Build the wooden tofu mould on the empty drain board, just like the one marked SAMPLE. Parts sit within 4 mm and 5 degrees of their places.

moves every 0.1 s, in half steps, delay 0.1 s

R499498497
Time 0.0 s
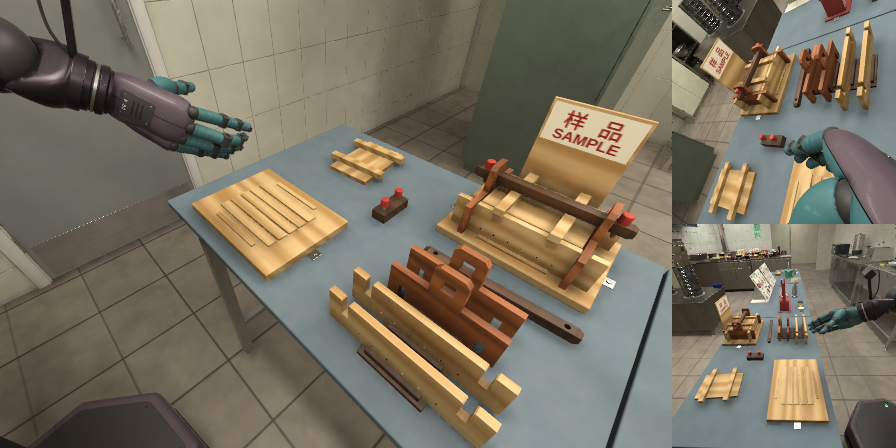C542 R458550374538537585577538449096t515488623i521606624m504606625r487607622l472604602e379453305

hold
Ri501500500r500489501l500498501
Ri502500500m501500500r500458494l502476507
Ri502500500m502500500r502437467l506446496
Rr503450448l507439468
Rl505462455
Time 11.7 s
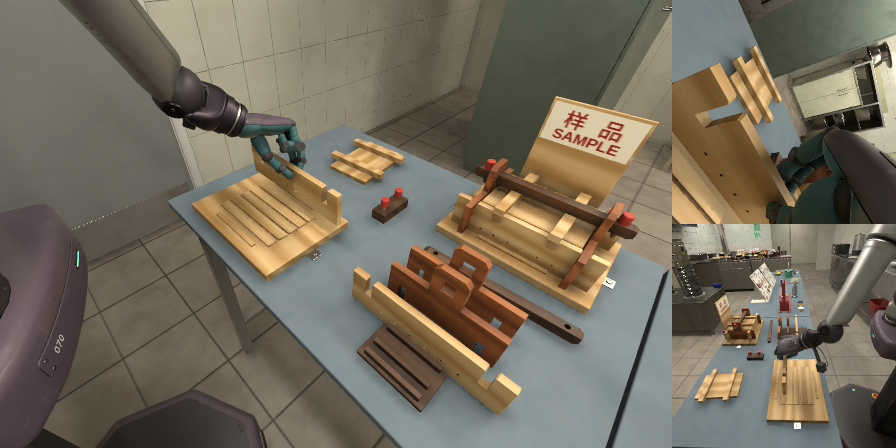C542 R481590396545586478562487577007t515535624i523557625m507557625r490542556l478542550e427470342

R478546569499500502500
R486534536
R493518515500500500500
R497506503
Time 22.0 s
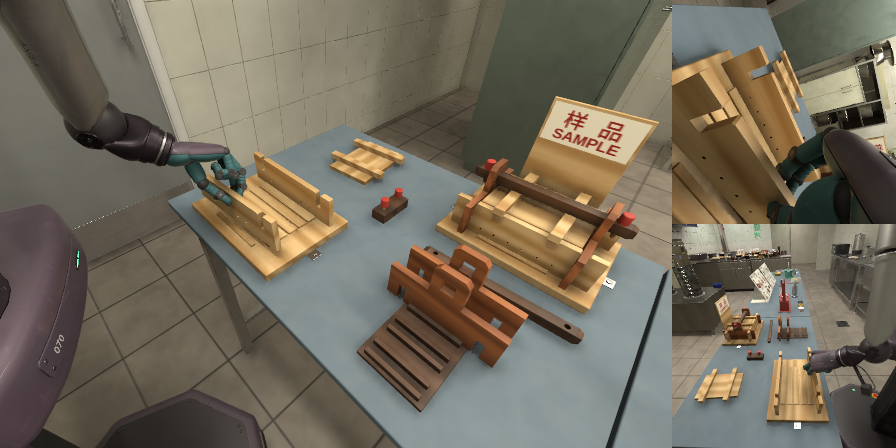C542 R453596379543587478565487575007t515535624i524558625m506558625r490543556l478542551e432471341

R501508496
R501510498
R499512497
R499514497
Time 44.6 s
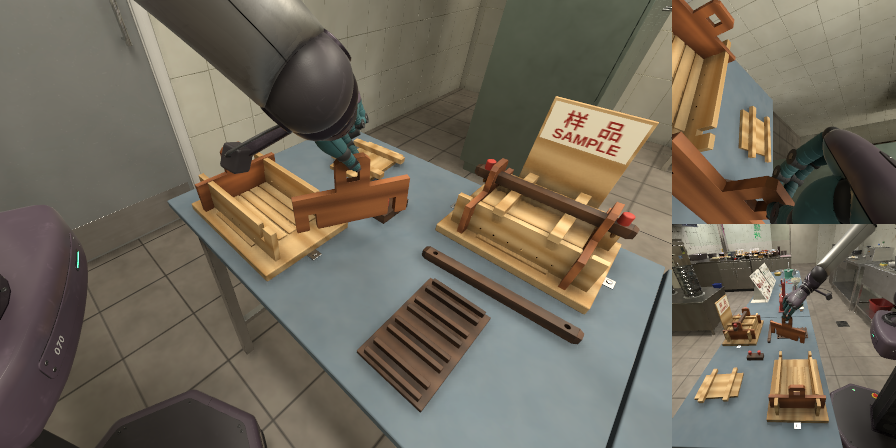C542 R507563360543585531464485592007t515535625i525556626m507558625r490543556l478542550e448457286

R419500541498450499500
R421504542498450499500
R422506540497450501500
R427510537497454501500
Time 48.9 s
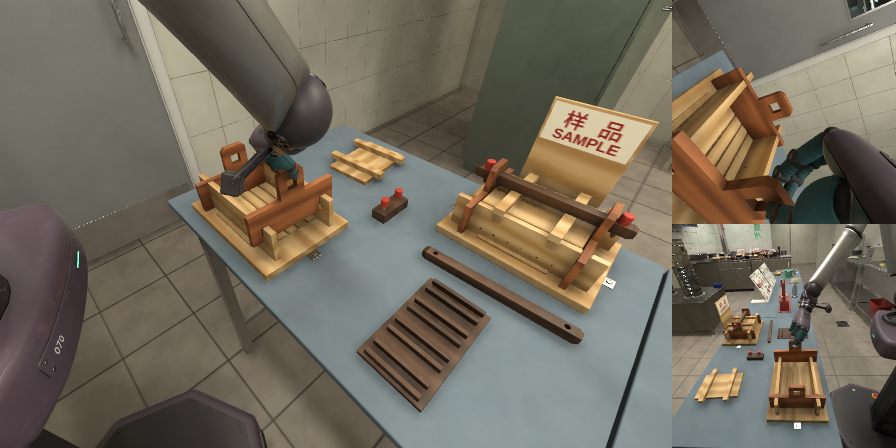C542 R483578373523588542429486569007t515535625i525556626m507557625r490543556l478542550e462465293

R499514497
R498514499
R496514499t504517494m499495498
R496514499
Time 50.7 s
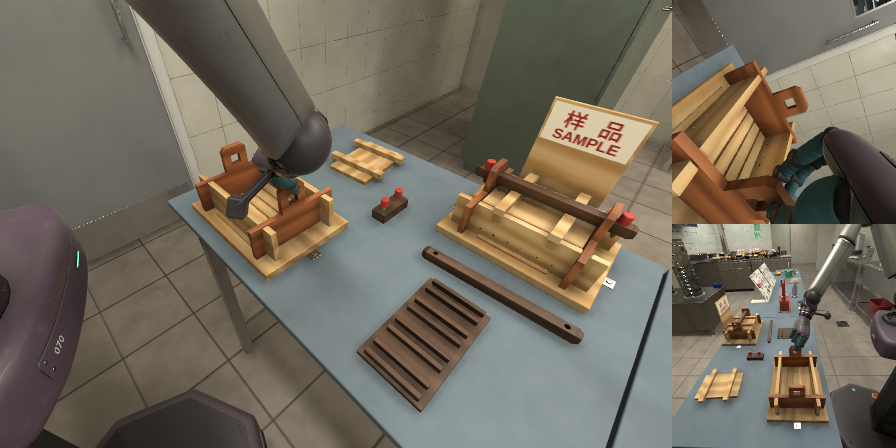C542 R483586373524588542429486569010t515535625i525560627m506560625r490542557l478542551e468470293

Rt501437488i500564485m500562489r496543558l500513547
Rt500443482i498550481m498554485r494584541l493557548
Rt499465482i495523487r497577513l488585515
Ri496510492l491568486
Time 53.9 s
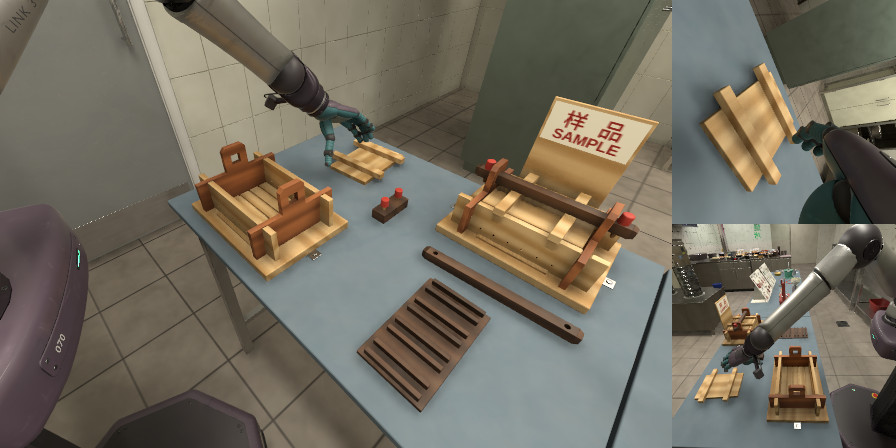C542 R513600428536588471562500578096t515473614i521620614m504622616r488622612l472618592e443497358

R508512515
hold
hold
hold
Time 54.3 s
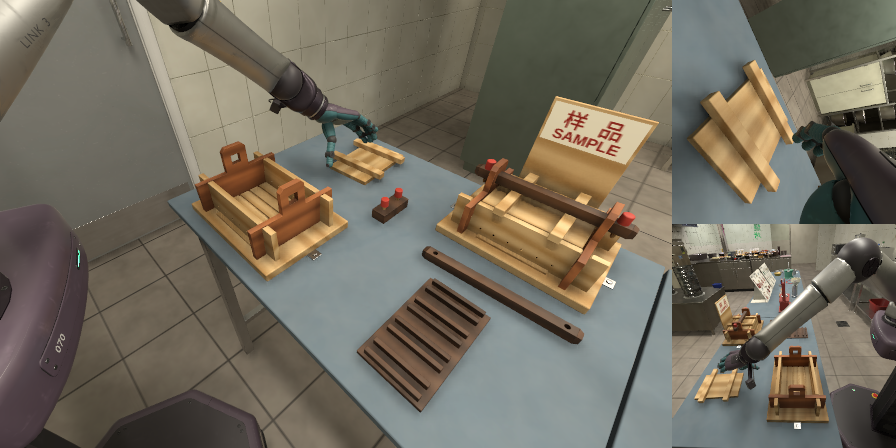C542 R514601429538587470565498576096t514473614i521621614m504622616r488622612l472618592e441501361

hold
B505504500
B516512500
B529521500
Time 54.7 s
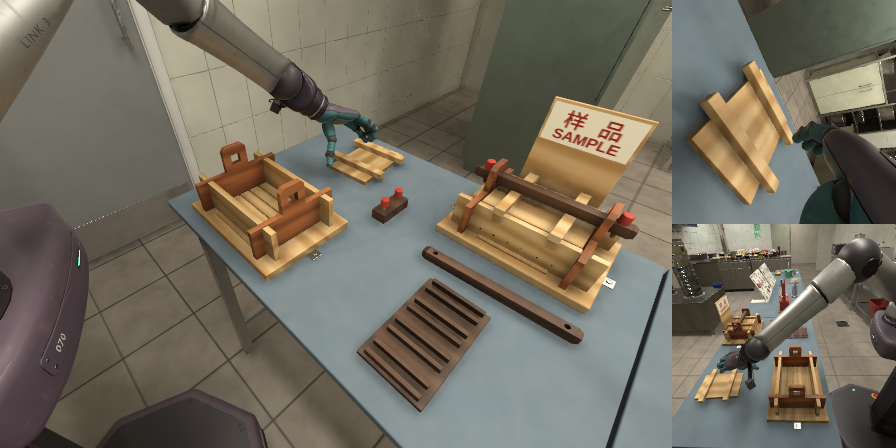C542 R515600431539587470565497576096t514473614i521621614m504622616r488622612l472618592e443501364

B539528500
B541530499
B536526499
B524518500
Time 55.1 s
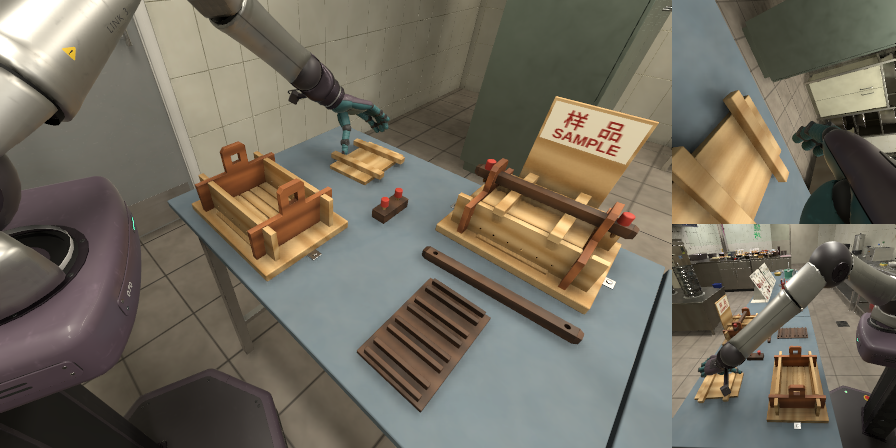C542 R525602449538587470565498576096t514473614i521621614m504622616r488622612l472618592e453501381

B510507500
hold
hold
hold
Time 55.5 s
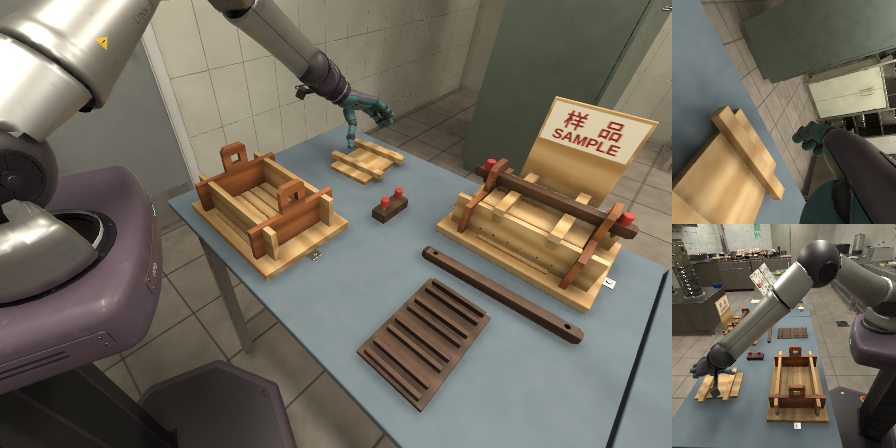C542 R526601451538587470565497576096t514473614i521621614m504622616r488622612l472618592e454500384

hold
hold
hold
hold
R501516498
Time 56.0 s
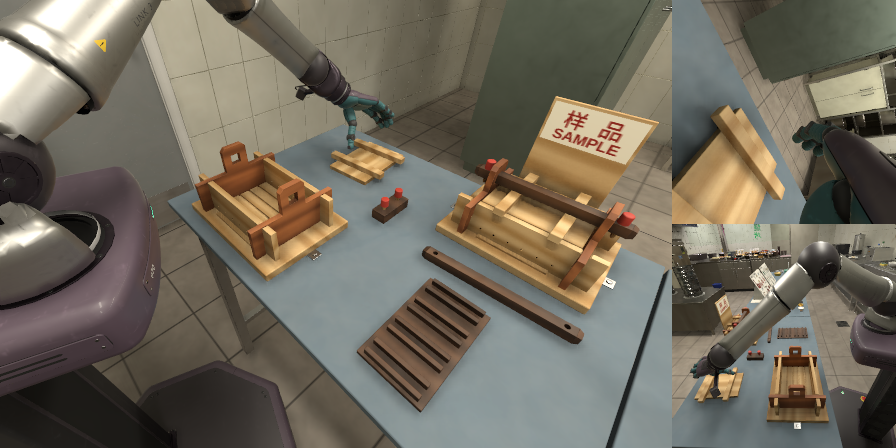C542 R527601451538587470565498576096t514473614i521621614m504622616r488622612l472618592e454501384

R503536499
R503556499
R503564499t501503502i500495504m500494504r500496504l500495505
R501560498t501505504
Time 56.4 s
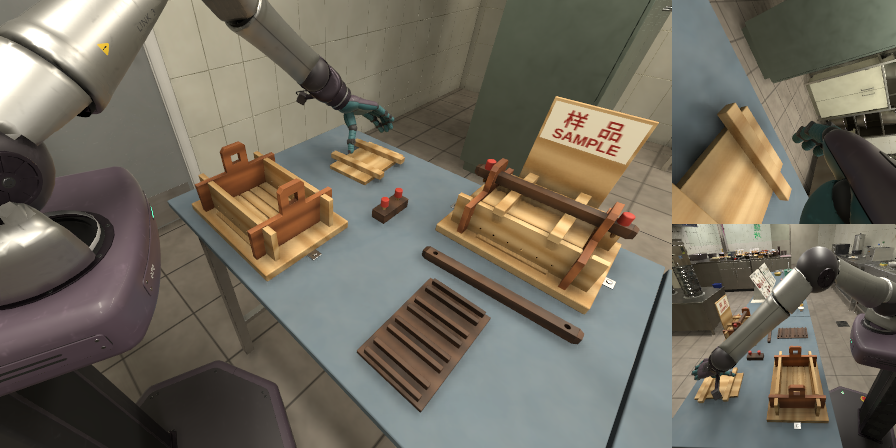C542 R527607452538587470565498576096t514473614i521621614m504622616r488622612l472617592e454506386

R501552498i500494504m500494504r500495504l500495504
R501534498t500503502i500493504m500494503r500493504l500494504
R499522497i500494503m500495503r500493504l500490506
R499510497t500502500i500494503m500495503r500494503
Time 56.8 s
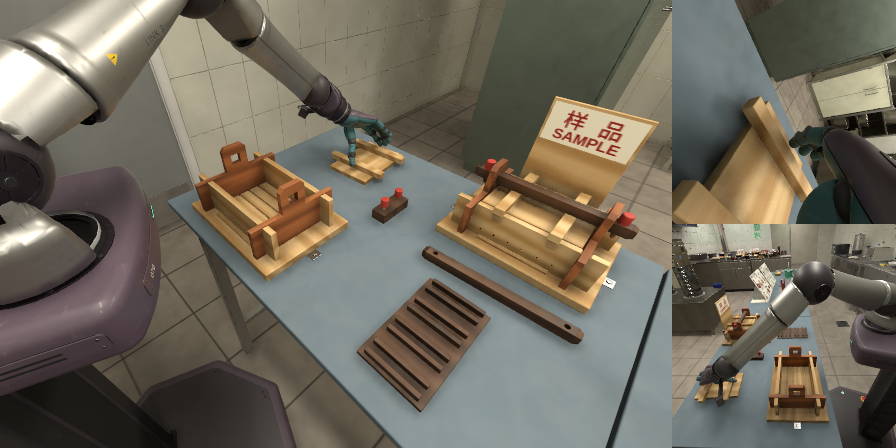C542 R527615452538587470565498576096t515478618i521614620m504614621r488614618l472606601e454511388

Rt500501500i500501500m500496503r500494503l500495503
Rt500498499m500495503r500494502l500495503
R499502497t501505502i500495502m500498500r500496502l499506497
Rt501516505i500488504m500496500
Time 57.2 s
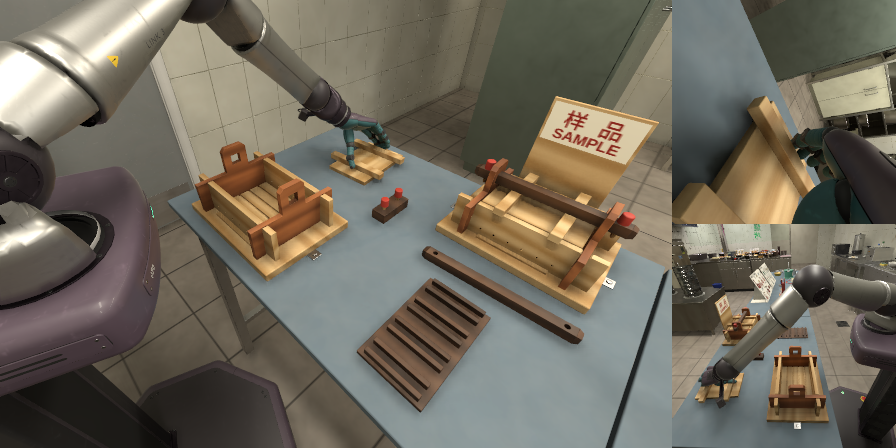C542 R527616452538587470565498576096t514477617i521614620m504610624r488607621l473596606e454512388

Rt501527507i500485504m500493500
Rt501527506i500484505m500490501
Rt502524505i500481506m500488502
R499498496t502523504m500487502
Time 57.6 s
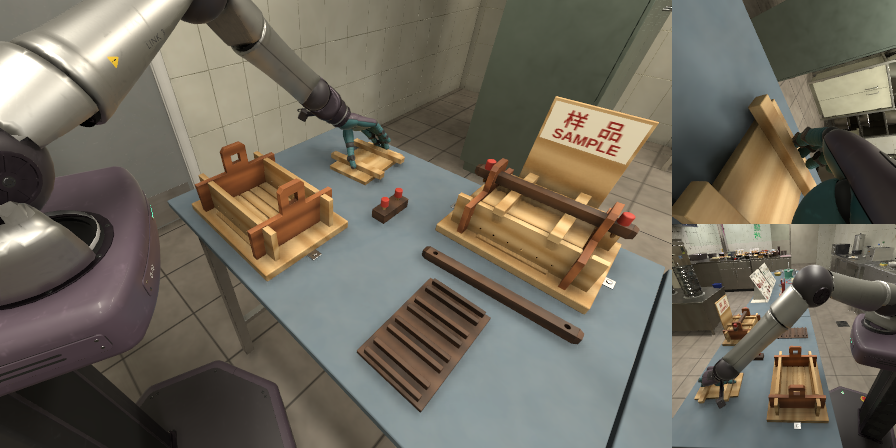C542 R527616452538587469565499576096t514483620i521614620m504613622r488606622l472604602e455512388

R494480492502498501500t502522504
R488460486499492504500
R472440470497482510500
R457424457496470513500
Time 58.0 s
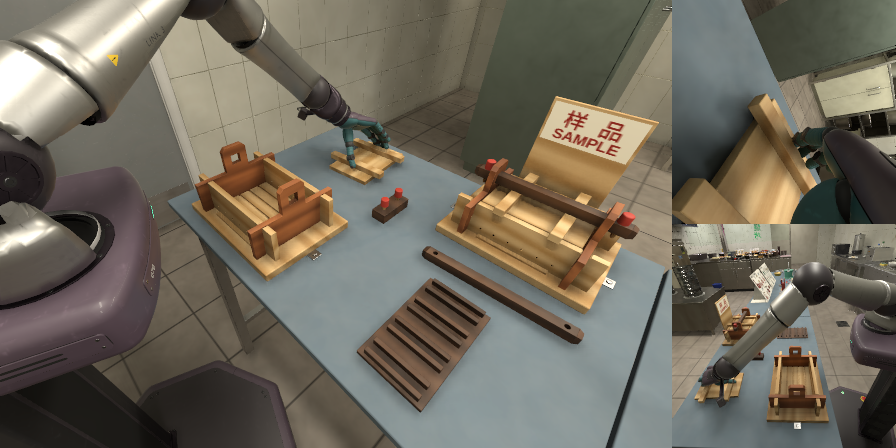C542 R526613451537588470563500577096t517484621i521615619m504613622r488606622l472604602e454506386

R443418442494460517500t497521503i499479506m500486502
R435416435494456517500
R428418430497454516500
R427420428500452513500t496519503i500478507
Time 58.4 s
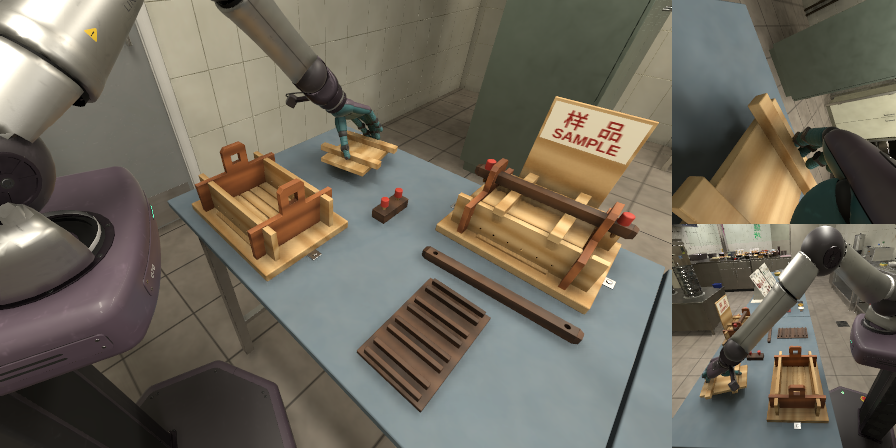C542 R518601442535590474547507588096t517484621i521615619m504614622r488606622l472604602e455487375

R425422427503450509500
R425426427504450506500
R425430427505452504500
R425434425505452504500
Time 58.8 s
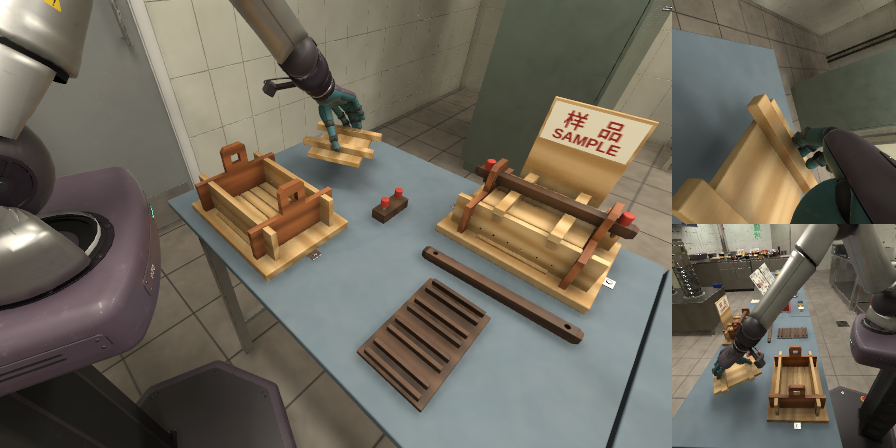C542 R507590432537592485522507597096t516484621i521615619m505614622r488606622l472604602e453472361

R425438425506452502500
R425442425508452502500t497518503i499477507m500484503
R425448425508450501500e503448394
R425454425508450501500e494456401
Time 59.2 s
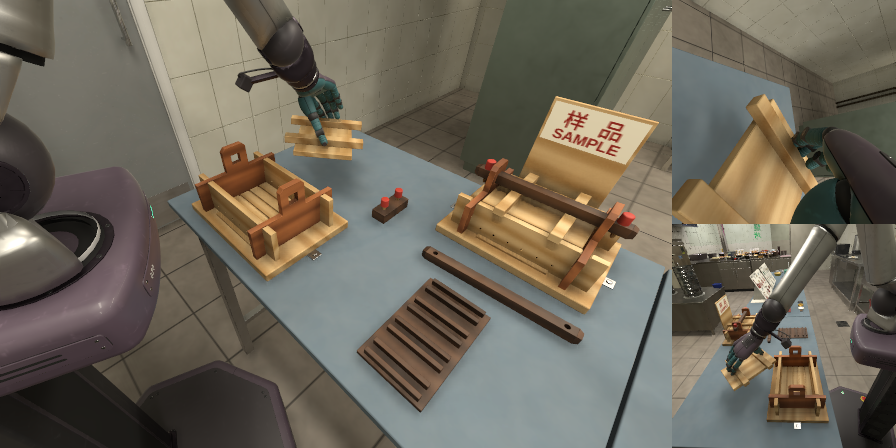C542 R496580422538593498496504600096t515484621i521615619m505613622r488606622l472604602e453461343

R425462425507450498500e479462415
R423472425507452498500
R425480425507452498500
R425484425507452498500
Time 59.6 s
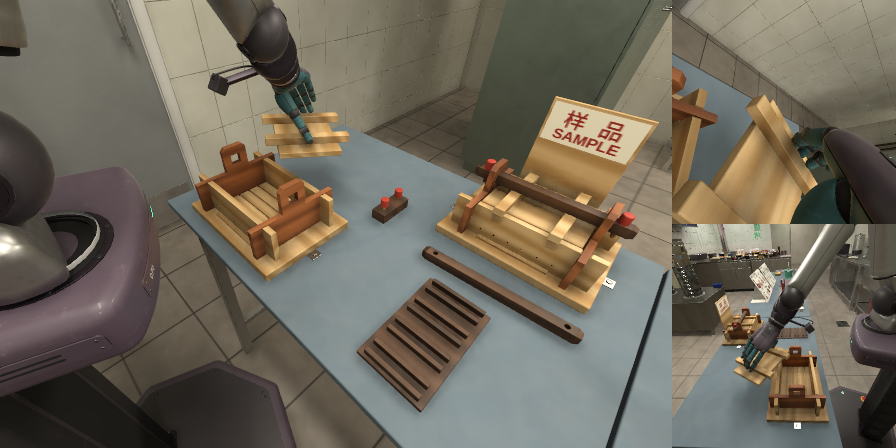C542 R485575411538592512470500595096t515483621i521614620m505613623r488606622l472604602e449456331

R427488426506452496500t497518503
R429492427506452496500
R432496430506452496500
R435500433506454496500
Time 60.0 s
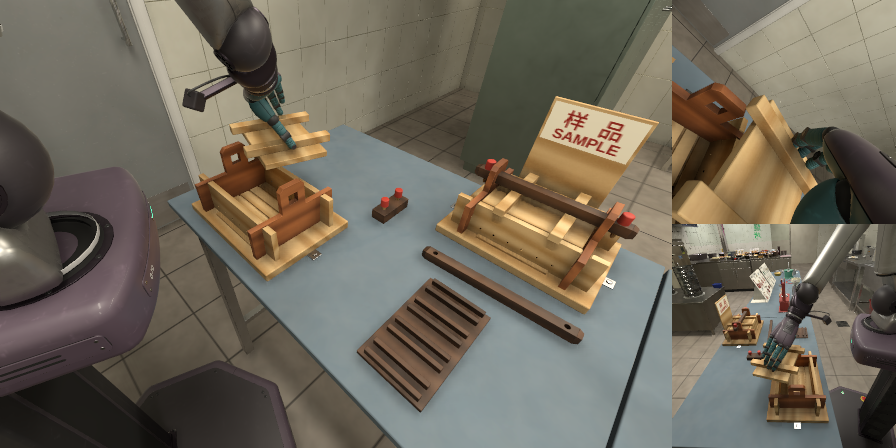C542 R473573401535590524447498585096t515483621i521614620m505613623r488606622l472604602e444453324

R446508445503462497500
R459516457503472497500t497517502i499477506
R477514474
R488510486
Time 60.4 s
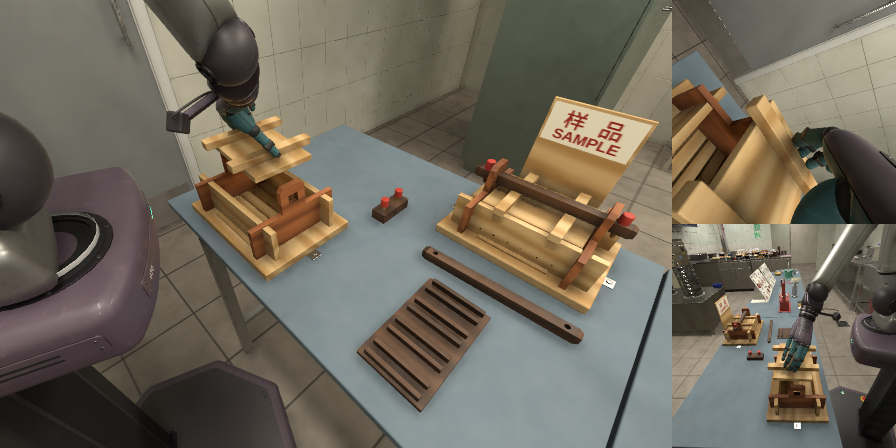C542 R465574393532589533431497572096t515483621i521614620m505613623r488606622l472604602e443452322

hold
hold
hold
Rt497516503i500476507
hold
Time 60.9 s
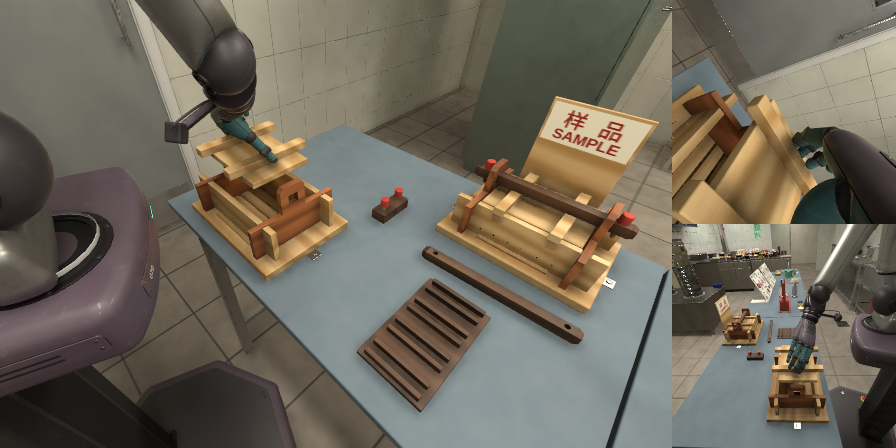C542 R464575392531589534430497571096t515483621i521614620m505613623r488606622l472604602e444452322

hold
hold
R501498496
hold
hold
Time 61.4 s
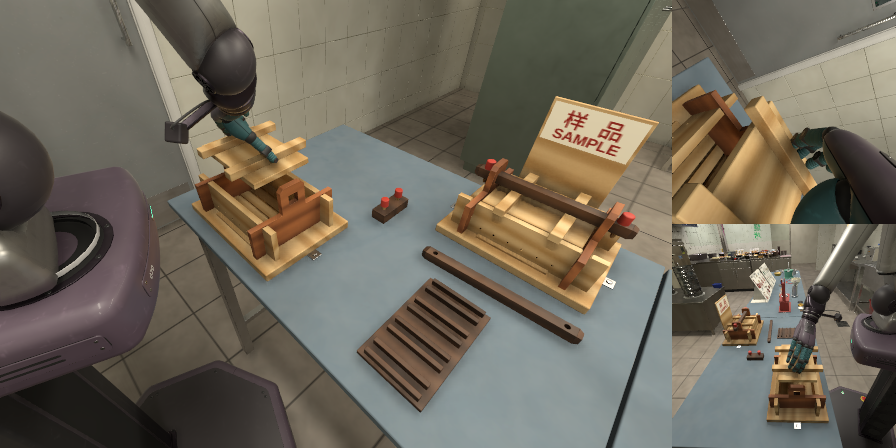C542 R464575392531589534430497571096t515482620i522613621m505612623r488606622l472604602e444452322

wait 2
R505498497498500499500
R509500499496500501500
R511504499
R507512498t499518504i498478506
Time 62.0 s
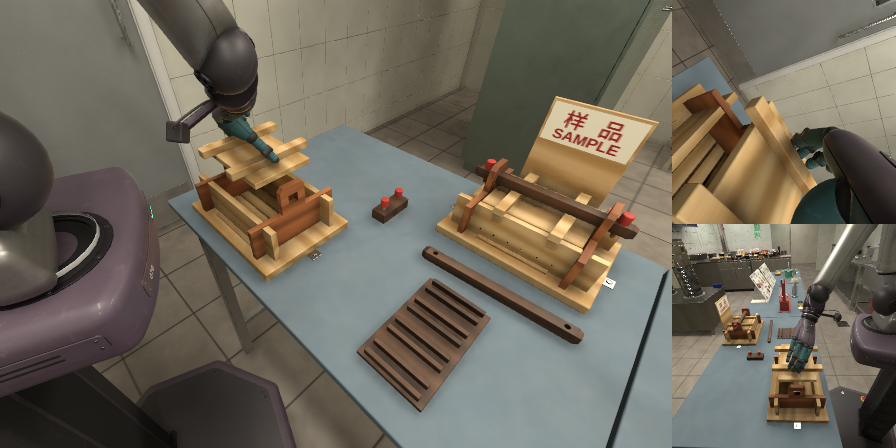C542 R466576392531589533430498571096t515482620i522613621m505612623r488606622l472604602e444452323

R503522497
R499534496
R499548496
R499562497
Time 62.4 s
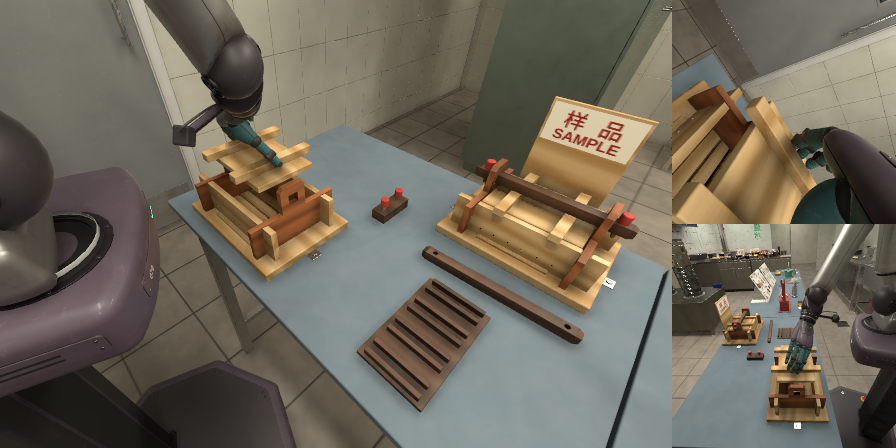C542 R466579392531590532430499571096t515481620i521612621m504611623r488606622l472604602e449454326

R499568497
R499568497
R497560497
R497548495
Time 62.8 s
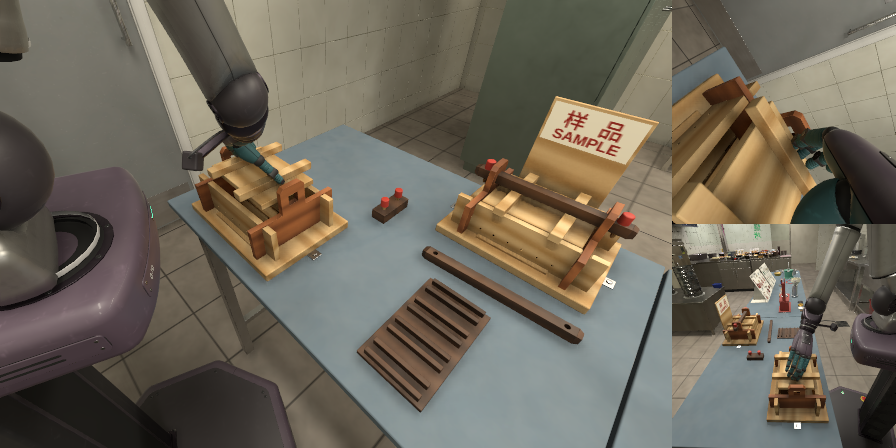C542 R466590392531590532430499571096t515481620i521612621m504611623r488606622l472604602e459460334

R497536495
R499524497
R499514497
hold
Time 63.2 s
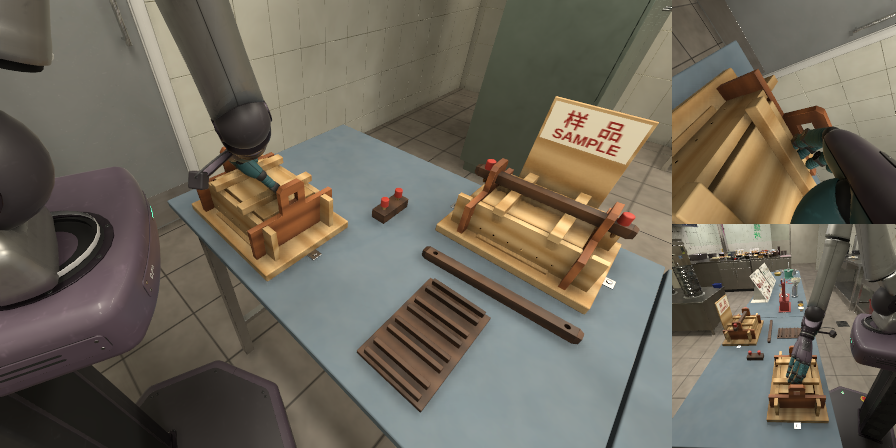C542 R466596392531590532430499571096t515481620i521612621m504611623r488606622l472604602e464463337

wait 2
Ri500477506
hold
Rt499513503i500483505m500490502
Rt500504501i500494502m500497501
R501498498500498500500t500499499i500501499m500501499r500501499l500501499
R499494497t500497498i500503498m500503498r500504498l500504497
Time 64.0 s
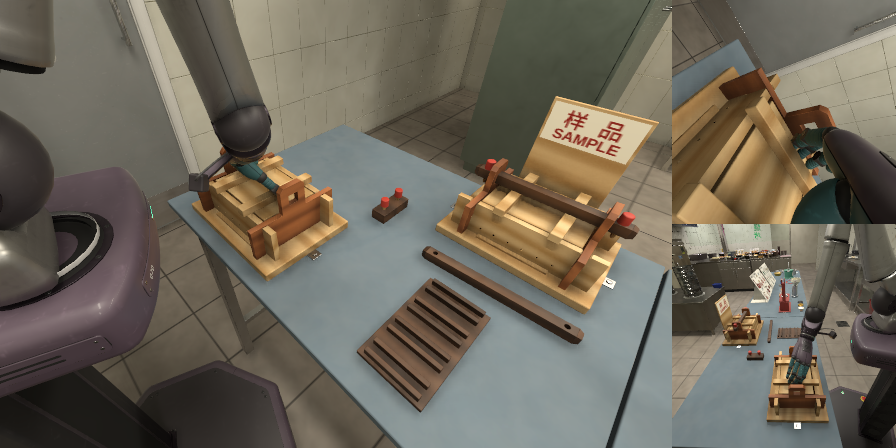C542 R466596392531590532430499571096t515480619i521614619m504613623r488606621l472603603e464463338

R499490497t499495497i500505497m500505497r500506497
R499478497t504491493i500509493m500509493r500513492l499514489
R499470497t502493495i500506496l499513490
R499464497t498498497i500502498m500504496r500508495
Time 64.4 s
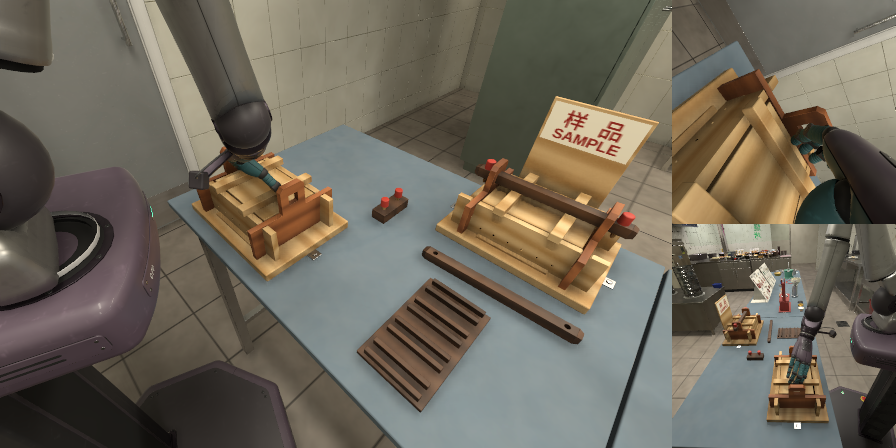C542 R466593392531590532429499571096t517471613i521622614m504621616r488619614l472614595e462462336

R499466497t498501500r500504497l499505495
R499476497
Rt501500500l500502498
R499494497
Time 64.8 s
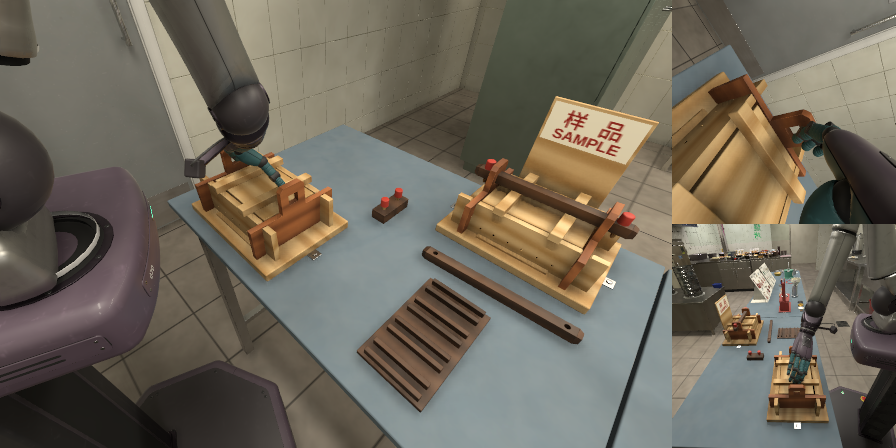C542 R466590392531590532429499571096t515472614i521621614m504622616r488622612l472616593e458459333

hold
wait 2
Rt500501501i500499501
Rt500503503i501496504m500498502r500491504l499500500
Rt501508506i502493506m501493505r499456504l501480512
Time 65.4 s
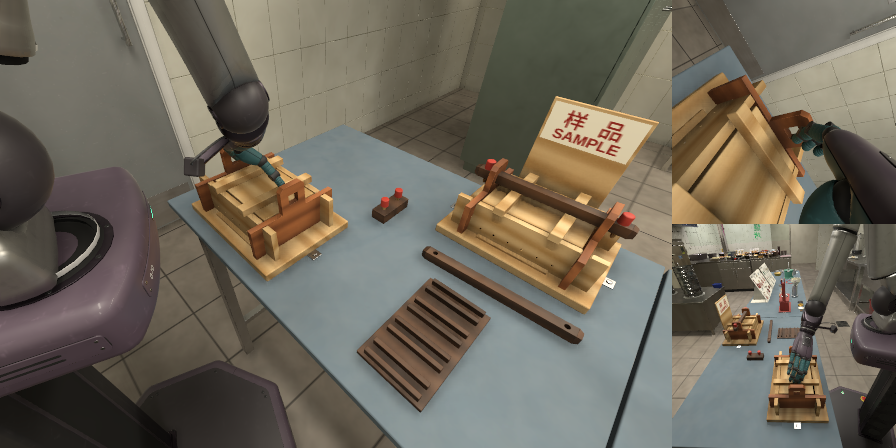C542 R466589392531590532429499571096t515473615i521620616m504621616r488620613l472616593e458459332

Rt500512507i502488508m502488508r501426480l504442508
Rt501512506i502490505m502487507r502434455l507428479
Ri501492504r502467456l506448454
Rt500504502r501492477l503482463
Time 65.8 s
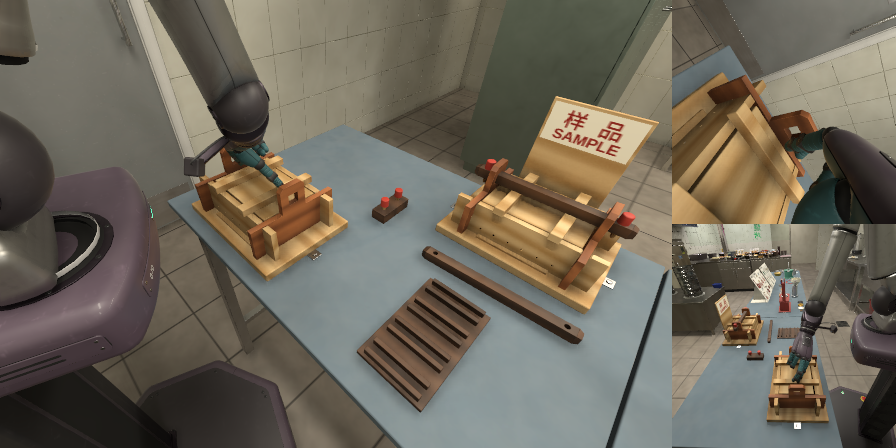C542 R466589392531590532429499571096t516487623i524606624m506607624r489541573l479539570e458459332

Rm500499501l500499482
Rr501500498l500500494
R501486496r501500498l500501497
R501464496r500500498l501500498
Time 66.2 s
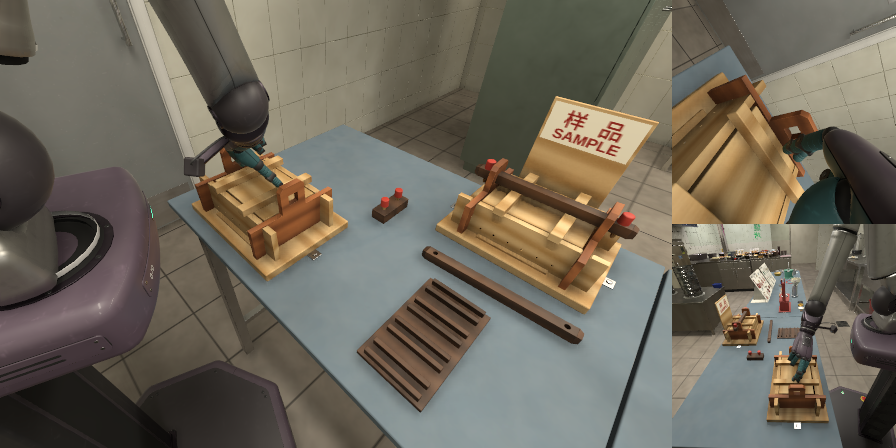C542 R466589392531590532429499571096t515488623i524606624m506606625r490540569l478539560e458459332

R516444501501506504500t500505501i500496501m500498500r500500497
R542432505501516511500t500513504i500492503m500494501r500500497l500500498
R574434511502528520500t500508501i500493501m500495500r500500498l500500501
R599444513503536524500i500495500m500495500l500500501
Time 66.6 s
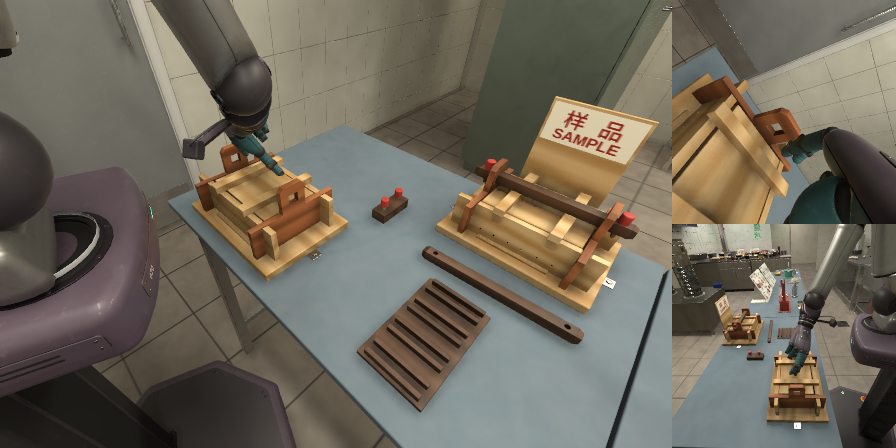C542 R471580393529591531434496575088t515497625i524599626m506602626r490540566l479539559e452455326

R614456512502540528500t500502500i500499500m500501500
R617466508501542530500t500505501i500499500m500497500r500500499l500500499
R618470505501542530500t500498499i500496500m500495500r500500499l500500499
R617474502503542530500t499504498i500490499m500489499r500500501l501500500
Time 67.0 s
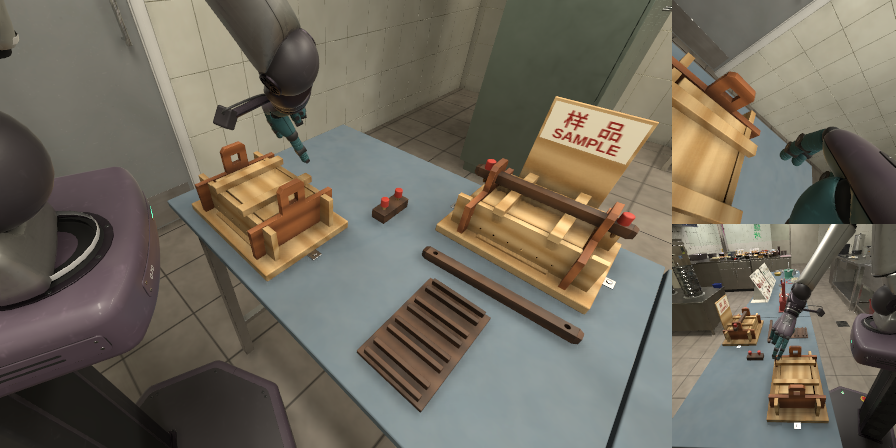C542 R490574395519595525456485589081t515499625i524594626m506597625r490540565l479539559e455456326

R618476498503544528500t500506499i500491500m500488500r500500501l500500501
R618480494503544528500t500509500i500497500m500490500
R615484489503544528500t500509500i500495500m500495500
R614488484501542530500t500503500i500497500m500495500
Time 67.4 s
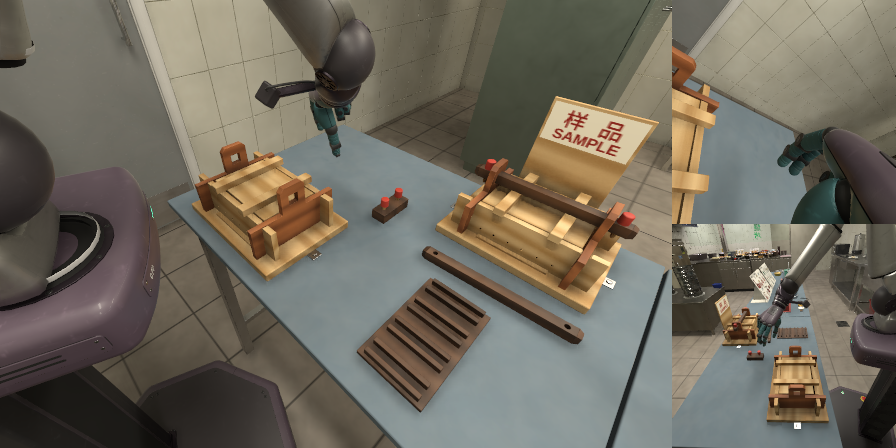C542 R506571394511597523478479595063t515508625i524587626m506586625r490540566l478539560e462459328

R613490482503542530500t500502500i500491500m500495500
R614494478503542530500t500503500i500496500m500495500
R612498473503544528500i500496500m500495500
R610500471502544528500i500496500m500495500
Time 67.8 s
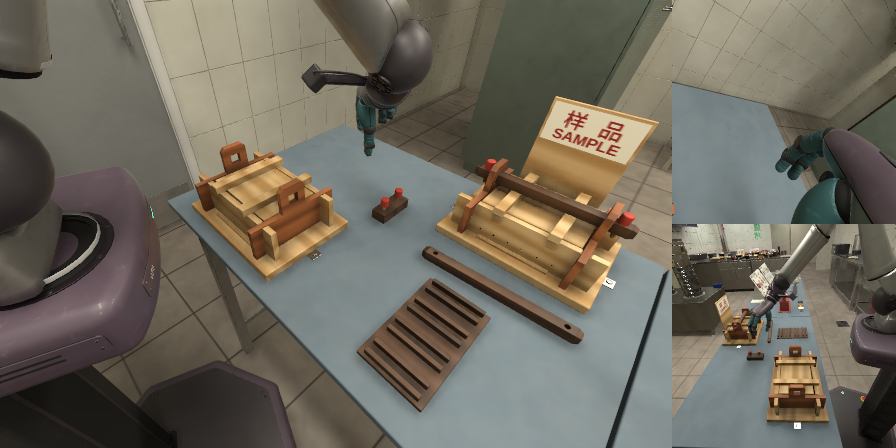C542 R523570392500597523503477597053t515512625i523580626m506580625r490540566l478539560e469464329

R610504466502544528500t500503500i500495500m500495500
R609506462502544528500t500504500i500496500
R608510457503542530500t500504500i500496500m500497500
R608514453503542530500t500505500
